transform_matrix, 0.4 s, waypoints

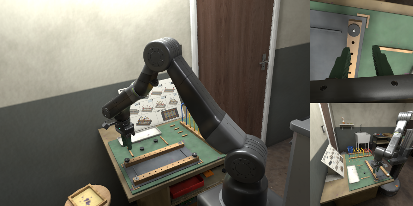R 543 273 116, 0 0 -100, 97 22 0, 35. Base. Camera -362 469 690, 86 -35 -37, -41 -91 -10
matrix: -0.224 0.975 0.003 0.543 0.975 0.224 0.003 0.273 0.002 0.004 -1.000 0.116; gripper: 0.035
base: 0.000 0.000 0.000

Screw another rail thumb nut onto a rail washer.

matrix: -0.759 0.651 -0.002 0.594 0.651 0.759 0.003 0.217 0.004 0.001 -1.000 0.126; gripper: 0.040
